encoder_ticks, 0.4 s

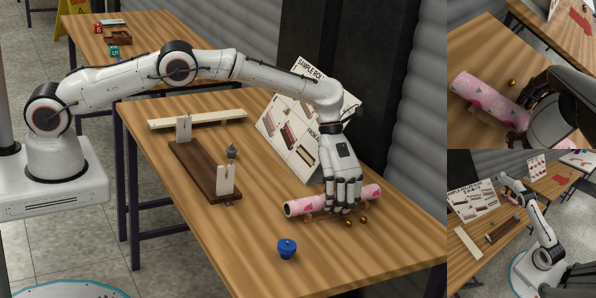R joints 20 62 46 -50 78 59, 771 -334 42, 0 18 -98, -2 -98 -18, 60, tips 21 26 177, 30 107 178, 6 107 178, -18 108 173, -39 111 155. Torso joints 504. Base. Camera -97 -1379 879, 38 79 -47, 91 -41 5
2273,2748,2568,1481,2940,2718,60,21,26,177,30,107,178,6,107,178,-18,108,173,-39,111,155,504,0,0,2048

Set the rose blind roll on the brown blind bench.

2273,2748,2568,1481,2940,2718,48,22,32,177,30,101,178,6,100,178,-18,100,173,-39,105,155,504,0,0,2048
